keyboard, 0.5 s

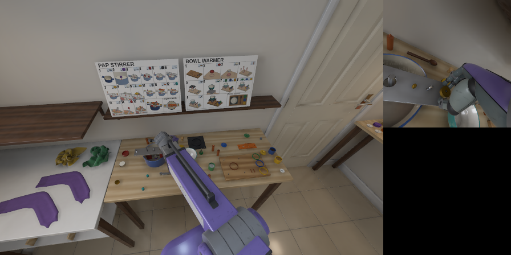R -141 784 634, 0 100 -2, 26 2 96, 30, tips 15 25 122, 24 70 123, 6 70 123, -8 31 76, -17 31 67. Base. Camera 892, 0 69 73, 100 0 0

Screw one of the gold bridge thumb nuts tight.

> d1 s1 q51 x1 ring -1 2 1 little 0 2 2
